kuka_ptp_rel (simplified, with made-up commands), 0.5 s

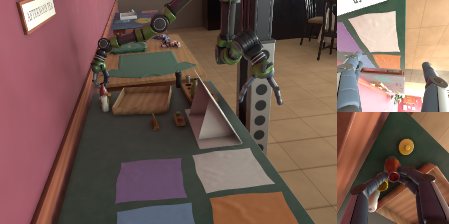R joints 2 44 35 30 -52 125, 749 -209 110, -2 -5 -100, -77 -64 4, 18, tips 0 -18 146, 12 18 147, -12 15 147. L joints 87 -20 139 -30 -87 -97, 66 557 243, 19 42 -89, -97 23 -9, 126, tips 0 75 145, 12 -74 147, -12 -74 147. Torso joints 740. Base. Camera 511 1633 743, -7 -90 -42, -99 11 -7

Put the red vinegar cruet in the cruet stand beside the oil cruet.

R: PTP_REL {A1 0.00, A2 -0.03, A3 0.05, A4 -0.01, A5 -0.02, A6 0.02}
R: GRIP(0.1)
R: SET_thumb({thumb_x 0.0, thumb_y 16.3, thumb_z -5.5})
R: SET_index({index_x 0.0, index_y -11.3, index_z -4.2})
R: SET_middle({middle_x 0.0, middle_y -6.3, middle_z -4.3})
